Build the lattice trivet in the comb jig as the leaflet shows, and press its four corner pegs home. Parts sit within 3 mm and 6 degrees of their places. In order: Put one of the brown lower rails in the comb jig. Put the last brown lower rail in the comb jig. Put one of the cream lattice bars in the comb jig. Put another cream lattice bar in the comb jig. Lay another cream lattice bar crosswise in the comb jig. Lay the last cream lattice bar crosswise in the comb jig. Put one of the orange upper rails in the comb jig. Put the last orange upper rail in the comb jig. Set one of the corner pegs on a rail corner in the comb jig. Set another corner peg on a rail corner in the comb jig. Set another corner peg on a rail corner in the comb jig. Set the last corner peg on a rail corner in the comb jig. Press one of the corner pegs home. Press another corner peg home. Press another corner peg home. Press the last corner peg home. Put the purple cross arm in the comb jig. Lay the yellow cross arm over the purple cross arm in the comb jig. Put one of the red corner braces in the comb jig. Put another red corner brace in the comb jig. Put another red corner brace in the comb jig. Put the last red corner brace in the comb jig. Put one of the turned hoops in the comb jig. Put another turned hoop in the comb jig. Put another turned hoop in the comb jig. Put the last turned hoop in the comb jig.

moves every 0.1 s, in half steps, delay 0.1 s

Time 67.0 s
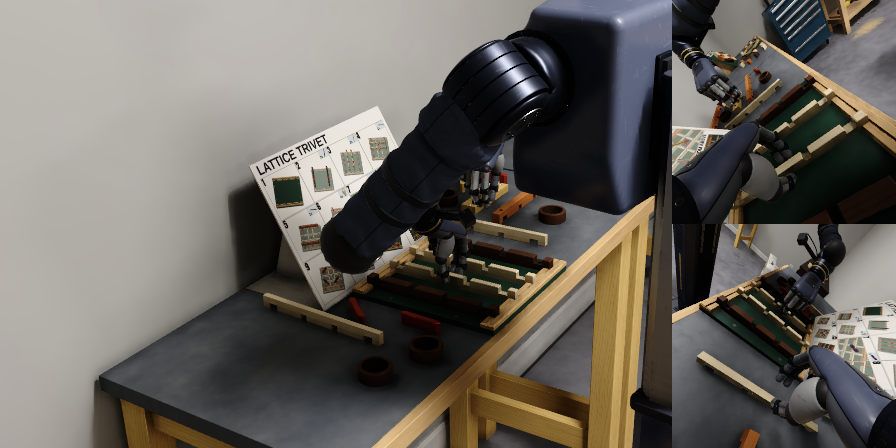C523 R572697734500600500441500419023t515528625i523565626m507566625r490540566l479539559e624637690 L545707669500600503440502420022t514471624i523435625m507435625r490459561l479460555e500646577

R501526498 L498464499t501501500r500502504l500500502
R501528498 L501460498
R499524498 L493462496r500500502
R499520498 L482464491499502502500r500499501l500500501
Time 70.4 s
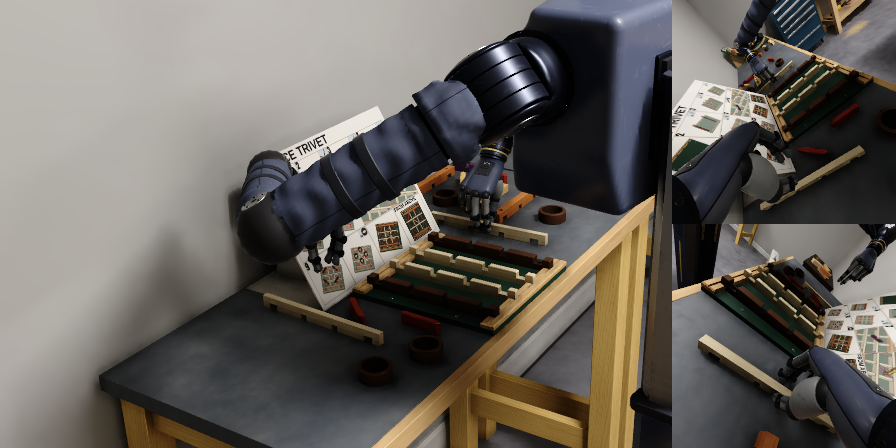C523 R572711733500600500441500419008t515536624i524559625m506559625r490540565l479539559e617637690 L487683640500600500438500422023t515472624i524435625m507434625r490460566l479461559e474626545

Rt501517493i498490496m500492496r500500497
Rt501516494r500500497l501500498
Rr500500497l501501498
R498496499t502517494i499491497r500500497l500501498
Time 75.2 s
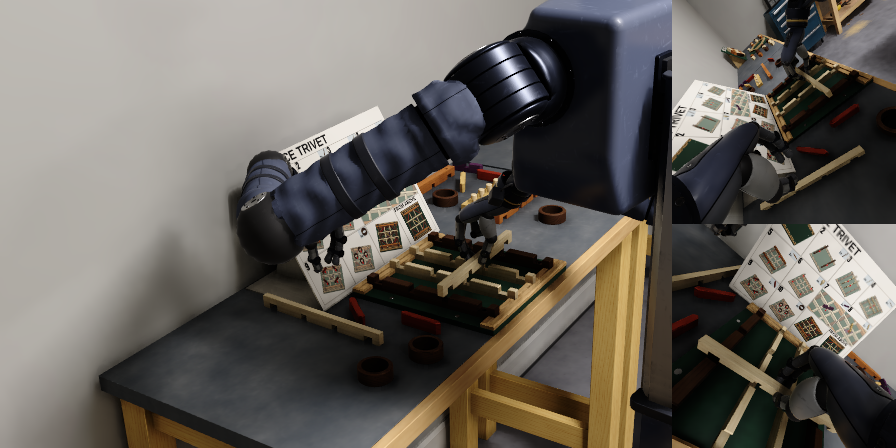C523 R558700671500600500420500559007t516536624i524558625m506558625r490543556l479541551e650664626 L487683640500600500438500422023t515472624i524435625m507434625r490460566l479461559e474626545

R503502497501504502500
R503506497501504502500
R502506499501502502500
R502506501
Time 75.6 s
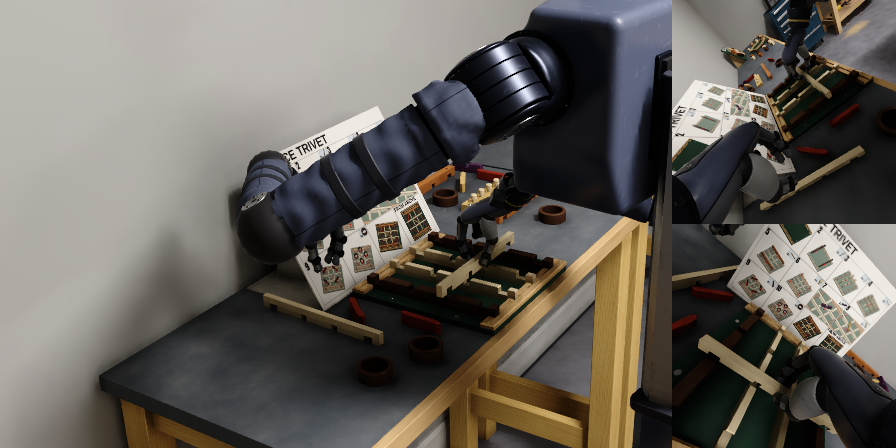C523 R558701671499600501421499561007t516536624i524558625m506558625r490543556l479541551e651664624 L487683640500600500438500422023t515472624i524435625m507434625r490460566l479461559e474626545

R502506501
R500506500
R500506500
R500504500
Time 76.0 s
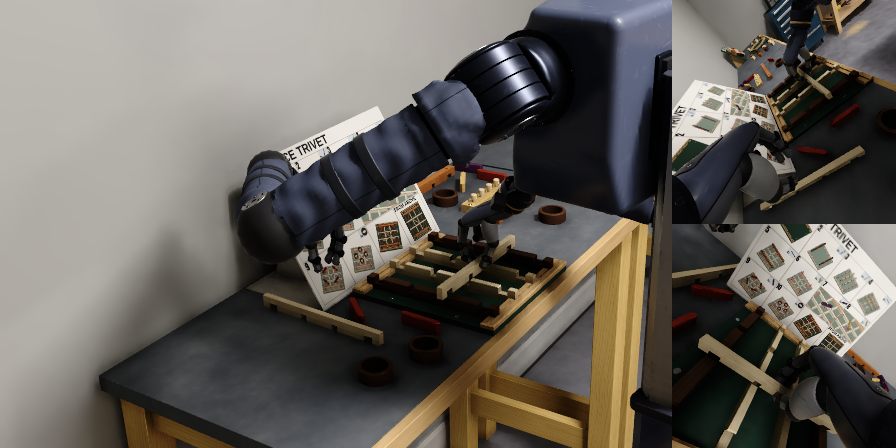C523 R559702671498600501421498561007t516536624i524558625m506558625r490543556l479541551e652664623 L488683640500600500438500422023t515472624i524435625m507434625r490460566l479461559e474626545

R500504500
R500504500t502515495
R500504500
R500506500
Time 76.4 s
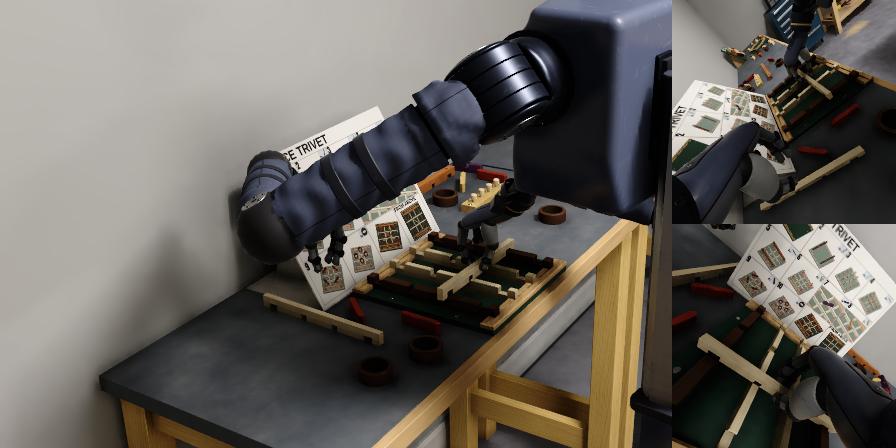C523 R558703671498600501421498561007t516536624i524558625m506558625r490543556l479541551e652664623 L488683640500600500438500422023t515472624i524435625m507434625r490460566l479461559e474626545

R501506498
R501506498
R500506500
R500506500
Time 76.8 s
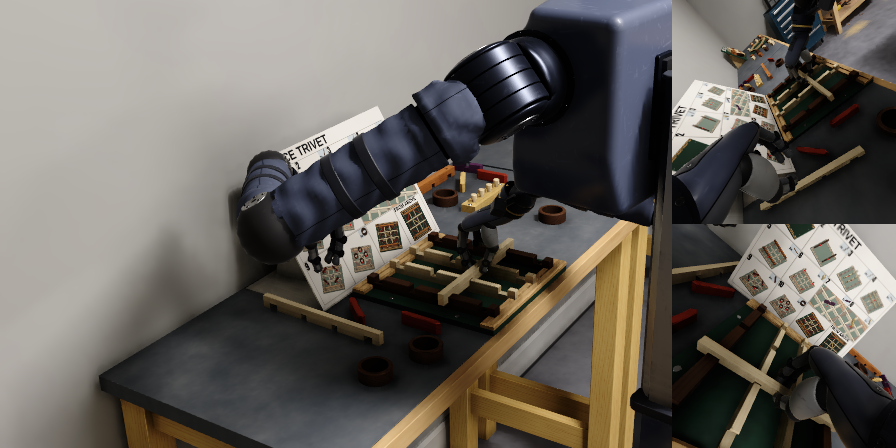C523 R558705671498600501421498561007t515536624i524558625m506558625r490543556l479541551e652663623 L487683640500600500438500422023t515472624i524435625m507434625r490460566l479461559e474626545

R500506500
R500508500
R500508500
R502506501
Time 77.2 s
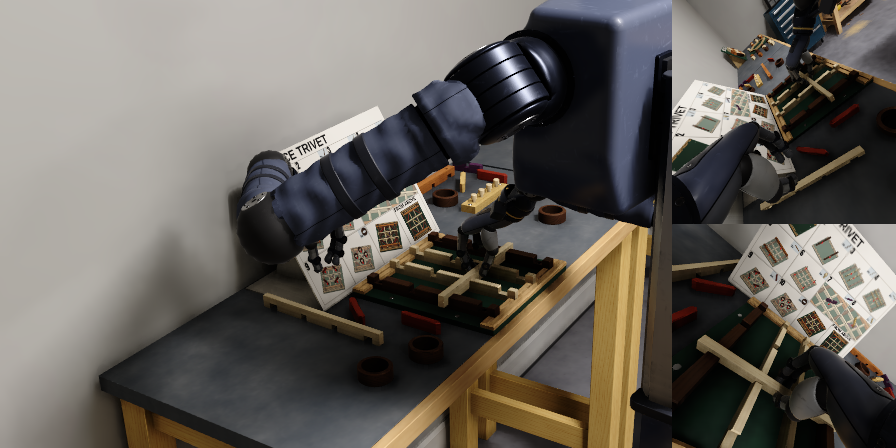C523 R558706671498600501421498561007t515536624i524558625m506558625r490543556l479541551e652663623 L488683640500600500438500422023t515472624i524435625m507434625r490460566l479461559e474626545

R502506501
R500506500
R500506500
hold
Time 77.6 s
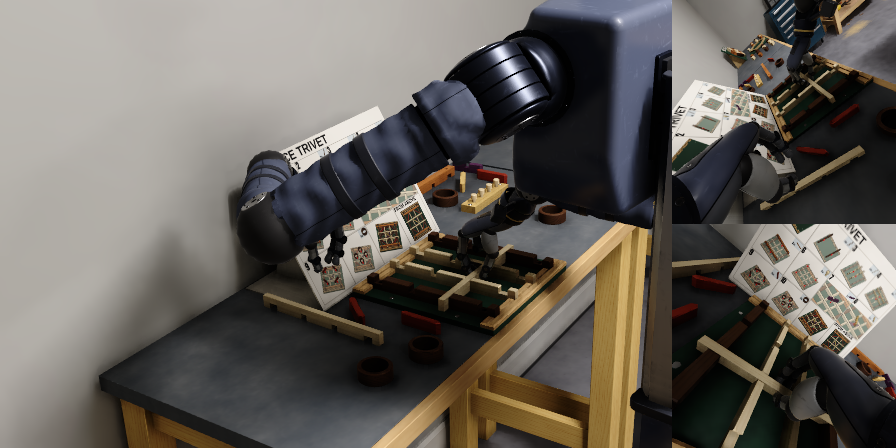C523 R558708671498600501421498561007t515536624i524558625m506558625r490543556l479541551e652663623 L487683640500600500438500422023t515472624i524435625m507434625r490460566l479461559e474626545

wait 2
Rt501508498i499496499m500497499
Rt500501500i500501500m500500501
Rt500499500i500502500m500502500
Rt500497500i500503500m500503500
Rt500496500i500504500m500504499
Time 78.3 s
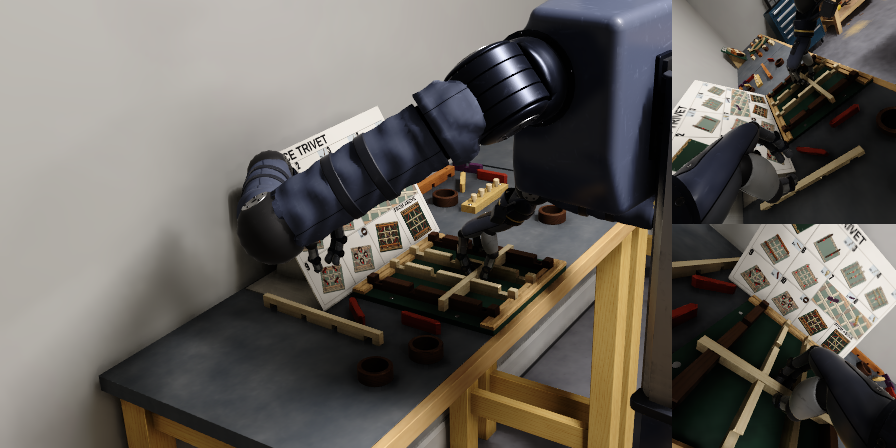C523 R558708671498600501421498561009t515535624i524559625m506559625r490543556l479541551e652663623 L488683640500600500438500422023t515472624i524435625m507434625r490460566l479461559e474626545

Rt500491500i500507500m500508500r500499502l500499502
R500500500t500492500i500508500m500508500r500497503l500499504
Rt500494500r500499505l500499503
Rr500499503l501499505
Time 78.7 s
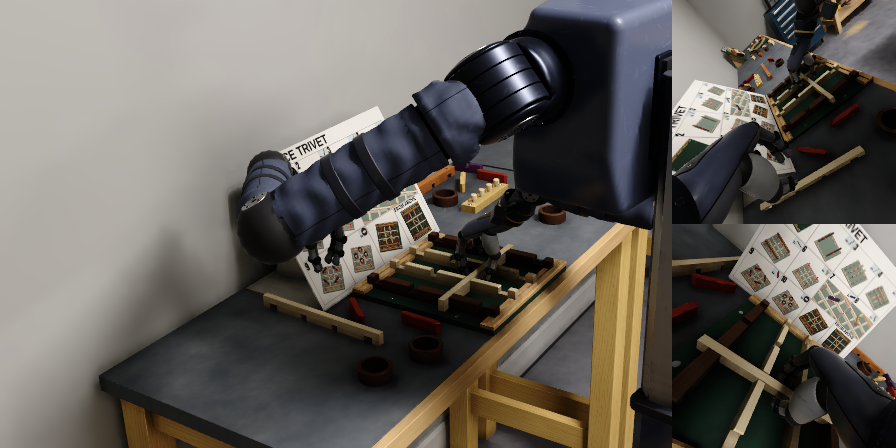C523 R559708671498600501421498561024t515527624i524566625m506567625r490542558l478541553e652663623 L488683640500600500438500422023t515472624i524435625m507434625r490460566l479461559e474626545

hold
R500496500r500501504l501499504 L500502500
R500490500r500501504l500500502 L499504502
R502480501 L499512502
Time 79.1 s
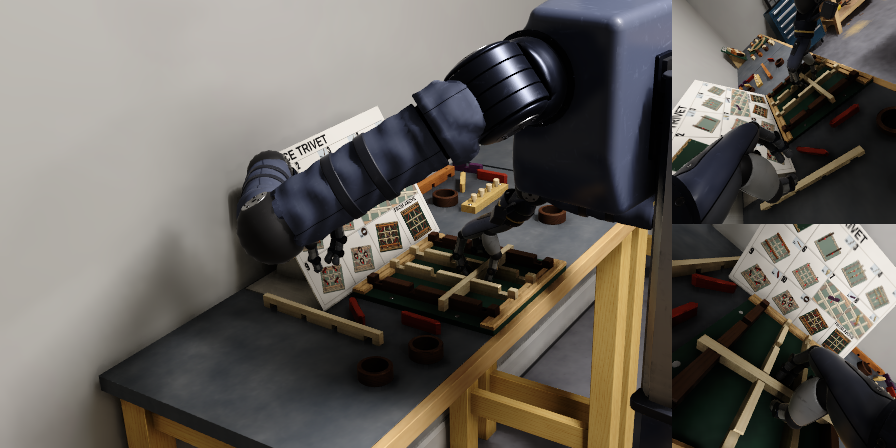C523 R559708671498600501421498561029t515525624i524569625m506569625r490541562l479539558e652663623 L487683640500600500438500422023t515472624i524435625m507434625r490460566l479461559e474626545

R502470501r500499502l500500501 L497520503
R500464500 L495524503500502500500
R500460500 L495524503
R503460505r500499501 L495524503
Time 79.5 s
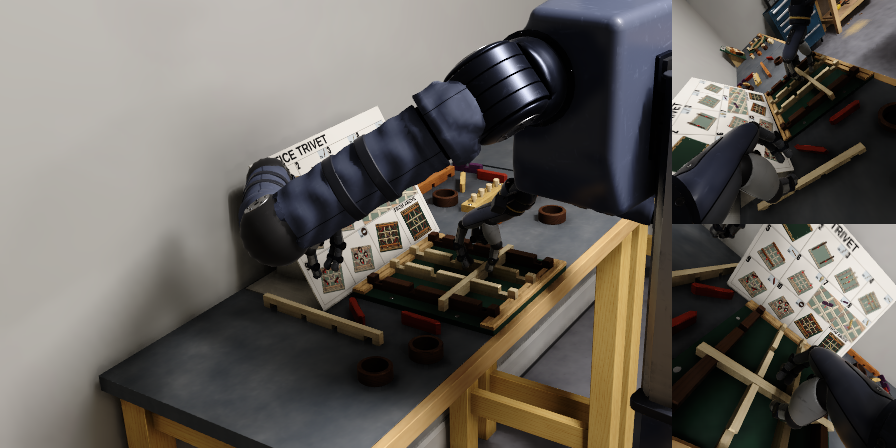C523 R559702671498600501421498561029t515524624i524569625m506569625r490541565l479539560e652663623 L487687641500600500437500422023t515472624i524435625m507434625r490460566l479461559e475627547

R506464516 L497524503
R514474533 L497524503
R521484551 L497524503
R526490565 L497524503
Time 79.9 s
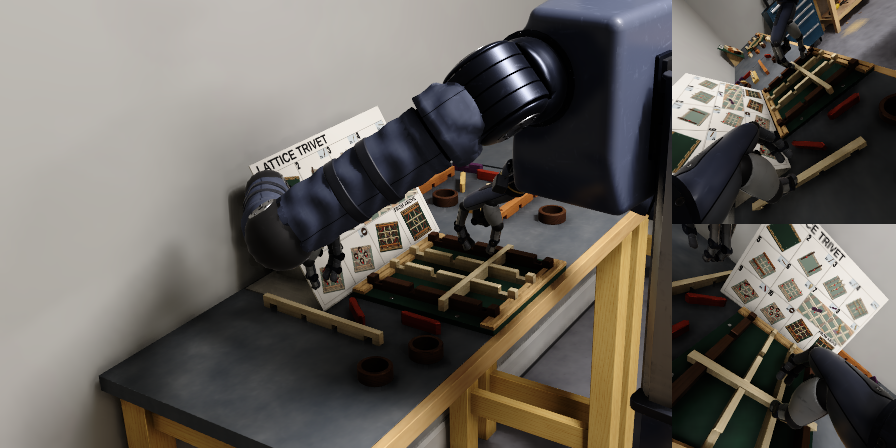C523 R560694674498600501421498561029t515524624i524569625m506569625r490540566l479539560e652663627 L486693642500600500437500422023t515472624i524435625m507434625r490460566l479461559e477629548

R531494577 L496524505
R532496581 L495524505
R534496582 L495522505500502500500
R534498582 L497520503
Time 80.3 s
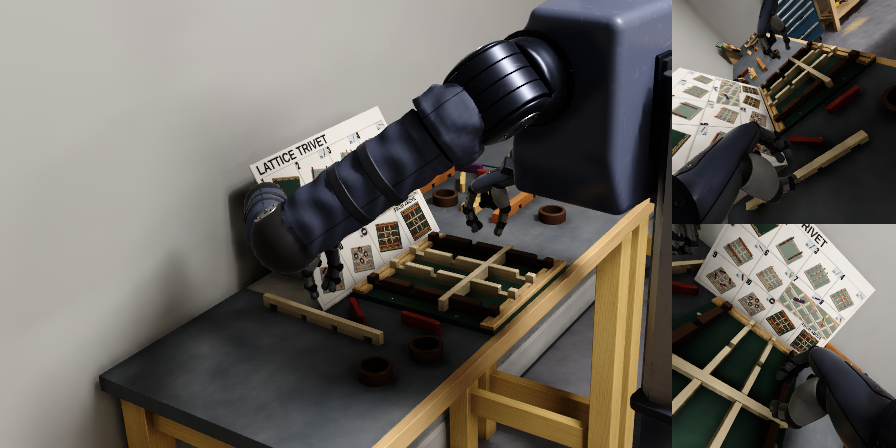C523 R566693691498600501421498561029t515524624i524569625m506569625r490540566l479539560e656661639 L485698642500600500437500422023t515472624i524435625m507434625r490460566l479461559e478632550

R534498582501500498500 L498520501
R534496582 L498520501
R534496582500498500500 L498518501
R534496582 L498516501
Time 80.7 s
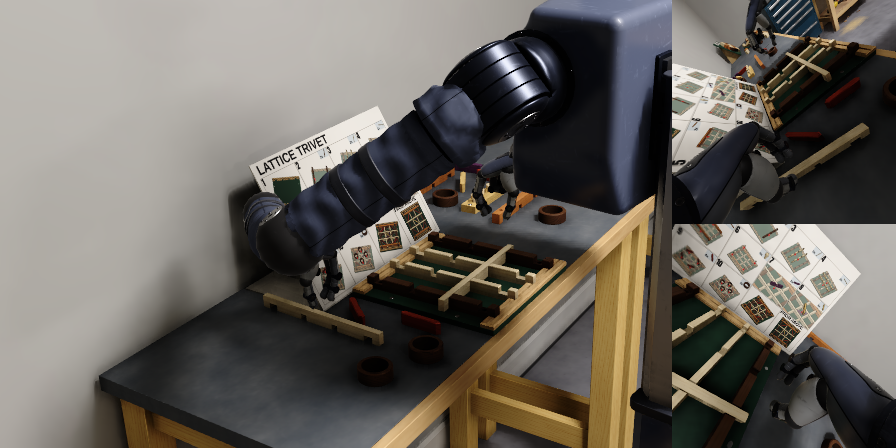C523 R573692707499600501421499561029t515524624i524569625m506569625r490540566l479539560e659657651 L484702643500600500436500423023t515472624i524435625m507434625r490460566l479461559e480634552

R534498582 L499512502
R534498582 L499510502
R532498579 L500510500
R532498579 L500510500
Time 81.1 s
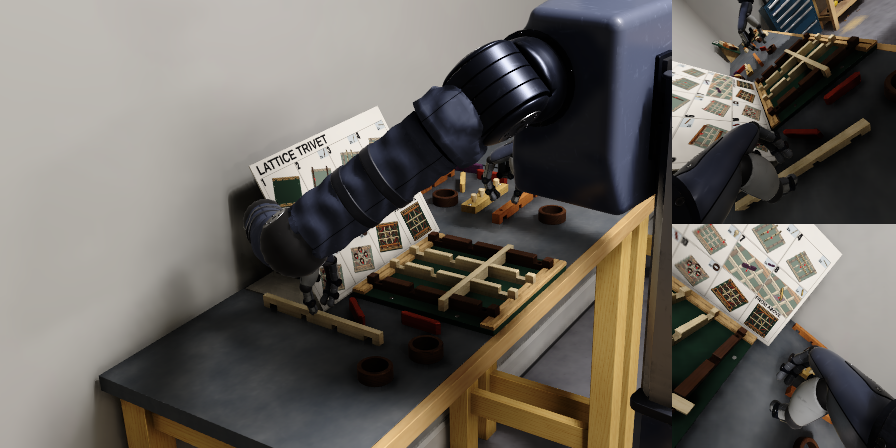C523 R581692728499600500420499560029t515524624i524569625m506569625r490540566l479539560e661651661 L484706643500600500436500423023t515472624i524435625m507434625r490460566l479461559e481635553

R532498581501500498500 L500508500
R531496583e482482543 L500508500
R534496582e478482542 L500508500
R534498580500500500500 L500508500
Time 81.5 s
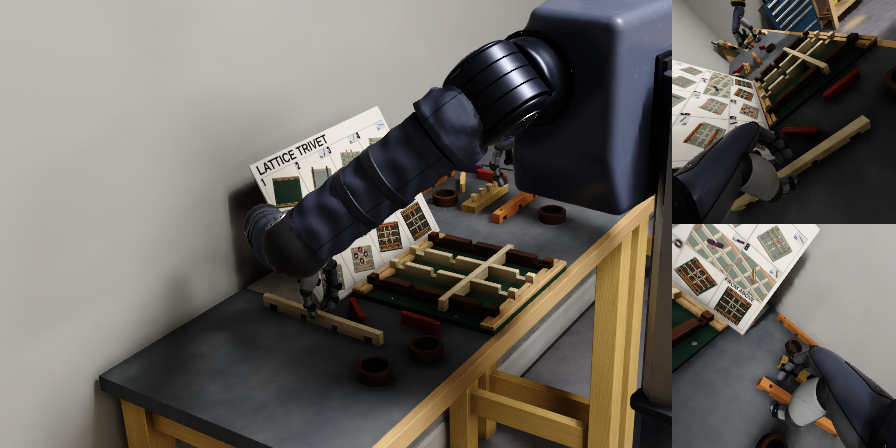C523 R587691744500600500420500560029t515524624i524569625m506569625r490540566l479539560e658647671 L484708643500600500436500423023t515472624i524435625m507434625r490460566l479461559e481636554

R534498582 L500508500
R533498577 L500508500
R530498566 L500506500
R522498549 L501506498
